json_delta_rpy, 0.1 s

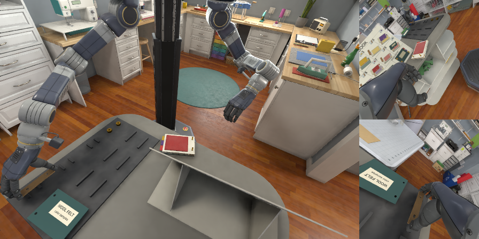R 570 -534 54, 0 -1 -100, 75 -66 1, 96, tips 15 -9 124, 21 102 125, 4 103 125, -13 96 122, -27 94 107. L 404 230 104, 0 0 -100, -37 93 0, 41, tips 15 -19 124, 21 -75 125, 4 -74 125, -12 -75 121, -28 -76 109. Base. Camera 901 -167 597, -70 20 -69, 21 97 7

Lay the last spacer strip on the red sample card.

{"right": {"position": {"x": -5.7, "y": 22.3, "z": 2.4}, "rotation": {"roll": 0.4, "pitch": 0.0, "yaw": 1.2}, "grip": 0.85}}
